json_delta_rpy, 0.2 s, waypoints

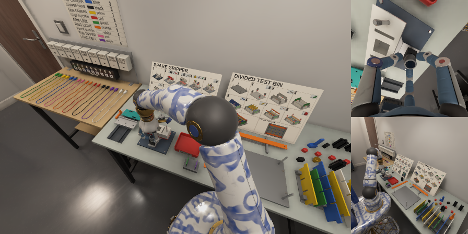R 354 422 878, 1 -1 -100, -100 7 -1, 35, tips 0 -25 147, 22 12 147, -22 13 147. Base. Camera 14 177 1477, 63 22 -75, 33 -94 0

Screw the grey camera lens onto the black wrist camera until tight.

{"arm": {"position": {"x": -0.5, "y": 0.0, "z": 0.3}, "rotation": {"roll": 0.0, "pitch": 0.0, "yaw": -0.3}, "grip": 0.19, "thumb": {"thumb_x": 0.0, "thumb_y": 6.0, "thumb_z": 0.0}, "index": {"index_x": -5.5, "index_y": -2.5, "index_z": 0.0}, "middle": {"middle_x": 5.0, "middle_y": -3.0, "middle_z": 0.0}}}
